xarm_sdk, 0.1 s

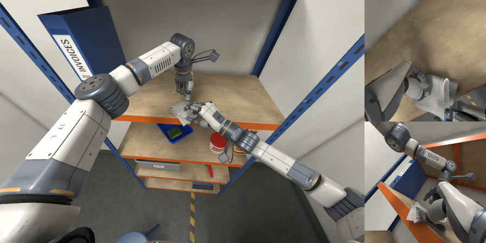R 460 11 1334, 49 74 -47, 25 39 89, 16, tips 15 25 125, 16 69 126, 6 43 75, -10 40 67, -21 39 60. L 548 17 1328, -40 -5 -91, -92 1 40, 10, tips 15 -29 125, 15 -64 125, 6 -43 74, -10 -40 66, -21 -39 60. Camera 118 6 1667, 67 6 -74, 8 -100 0
right.set_servo_cartesian([459.7, 11.2, 1334.3, 117.7, 0.1, 146.6])
right.set_gripper_position(146)
right.move_thumb(15.0, 24.6, 124.6)
right.move_index(15.5, 68.8, 125.8)
right.move_middle(6.5, 43.4, 74.6)
right.move_ring(-9.9, 40.4, 66.5)
right.move_little(-21.5, 39.2, 60.2)
left.set_servo_cartesian([548.0, 17.2, 1327.5, 156.3, -2.6, -89.4])
left.set_gripper_position(91)
left.move_thumb(15.4, -28.6, 124.5)
left.move_index(15.0, -64.4, 125.2)
left.move_middle(5.8, -43.5, 74.4)
left.move_ring(-9.7, -40.3, 66.5)
left.move_little(-20.8, -39.5, 59.7)

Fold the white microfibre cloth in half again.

right.set_servo_cartesian([460.6, 13.3, 1334.3, 117.8, 0.1, 146.6])
right.set_gripper_position(148)
right.move_thumb(15.2, 24.2, 124.9)
right.move_middle(6.4, 43.5, 74.8)
right.move_ring(-9.9, 40.4, 66.6)
right.move_little(-21.2, 39.2, 60.4)
left.set_servo_cartesian([548.4, 17.5, 1326.6, 156.3, -2.6, -89.3])
left.set_gripper_position(101)
left.move_thumb(15.4, -28.8, 124.5)
left.move_index(14.1, -67.5, 126.2)
left.move_middle(5.7, -43.3, 74.3)
left.move_ring(-9.8, -40.3, 66.9)
left.move_little(-21.2, -39.5, 58.8)
